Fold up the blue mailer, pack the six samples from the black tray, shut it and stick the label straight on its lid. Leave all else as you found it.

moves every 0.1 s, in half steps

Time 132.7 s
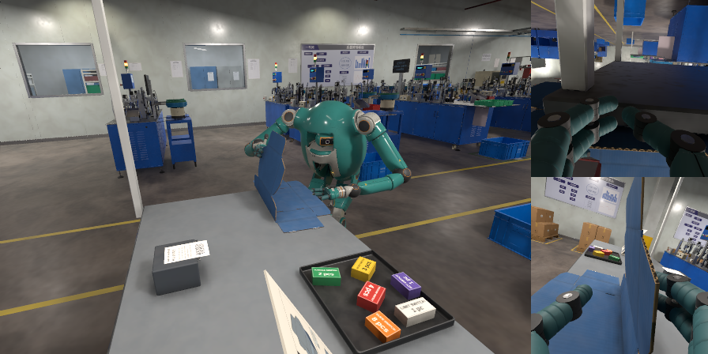C520 R500587567522500402407468479054t500464645i512535647m488536647e473610694 L549638558402501478522500402004t500511645i512490646m488490647e676627595

R470488493504500479500t500496500i500504500m500503500e486480501
R470492493504500479500t500489500i500512500m500511500e486478501
R468494494504500479500t500497500i500504500m500504500e484476502
R468496494504500479500t500490500i500510500m500511500
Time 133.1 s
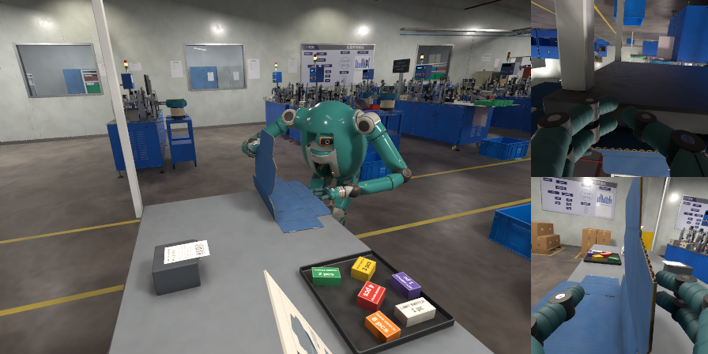C520 R493585565522500402404484478071t500455645i512544647m488544647e470605694 L549638558402502478522500402004t500511645i512490646m488490647e676627595

R470498493504500479500t500496500i500504500m500504500
R470498493504500479500t500489500i500511500m500511500
R467498492504500479500t500496500i500504500m500503500
R467500492504500479500t500489500i500511500m500511500
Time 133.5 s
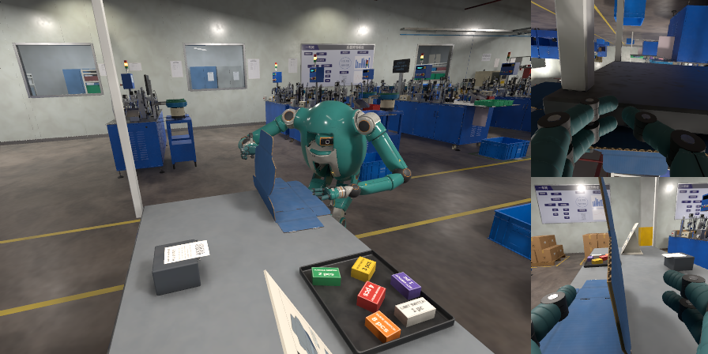C520 R486585564522500402402500478088t500447646i512552647m488552647e466599694 L549638558402501478522500402004t500511645i512490646m488490647e676627595

R470500493504500482500t500484500i500516500m500516500
R482500496503500488500t500480500i500517501m500518500
hold
Ri500508499m500508499
